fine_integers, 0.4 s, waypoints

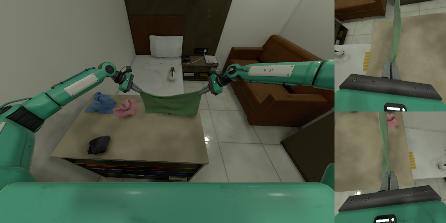R 675 -214 1047, 21 59 -78, 96 3 29, 4. L 691 177 1047, 17 -61 -78, -95 12 -30, 3. Base. Head 0 50. Camera 134 0 1507, 64 0 -77, 0 -100 0
67499,-21351,104668,-18154,-20704,-9046,380,69074,17713,104735,17130,-21341,8913,289,0,0,0,-4,8716

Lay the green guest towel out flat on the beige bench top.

55034,-20639,94780,-16987,-24387,-10120,584,56678,18179,94618,15644,-24991,10082,0,6,12,0,-4,8715
